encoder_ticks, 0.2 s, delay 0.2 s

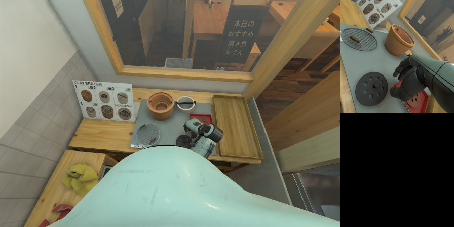R joints 44 -3 120 33 -96 -55, 436 -174 104, 2 -2 -100, 93 36 1, 34, tips 20 30 149, 31 83 150, 8 83 150, -13 48 80. Torso joints 709. Camera 100 -7 876, 55 -6 -84, -10 -99 0
2544,2009,3412,2424,958,1418,34,20,30,149,31,83,150,8,83,150,-13,48,80,709

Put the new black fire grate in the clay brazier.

2540,1966,3414,2449,928,1331,34,20,29,149,30,83,150,8,84,150,-13,48,80,709
